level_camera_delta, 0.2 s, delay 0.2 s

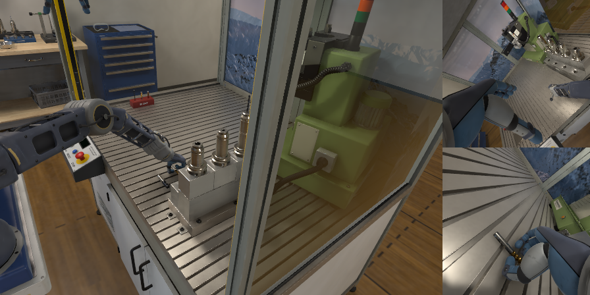R -143 753 968, 0 100 0, 79 0 61, 13, tips 14 22 90, 14 57 92, 5 37 62, -9 34 55. L -414 117 839, 0 100 0, -80 0 -60, 81, tips 13 10 103, 18 -89 104, 3 -89 105, -11 -90 102. Camera 755, 4 54 84, 100 -7 0

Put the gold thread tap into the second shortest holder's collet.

R500504500500500500496t500505500i500495500m500500500r500500500 L500500500500500500500
